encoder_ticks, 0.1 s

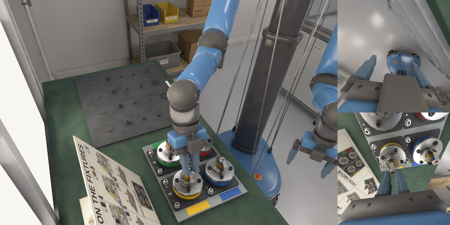R joints -9 49 51 13 -86 -45, 730 -62 122, 19 26 -95, -81 58 0, 18. L joints 4 9 105 0 -114 -4, 477 240 46, 0 0 -100, 0 -100 0, 94. Torso joints 725. Base. Camera 1133 81 704, -66 -36 -66, -49 87 2
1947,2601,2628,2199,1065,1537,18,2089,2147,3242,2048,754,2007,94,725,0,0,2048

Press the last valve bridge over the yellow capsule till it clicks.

1947,2599,2609,2199,1087,1532,0,2089,2147,3243,2048,754,2007,94,725,0,0,2048
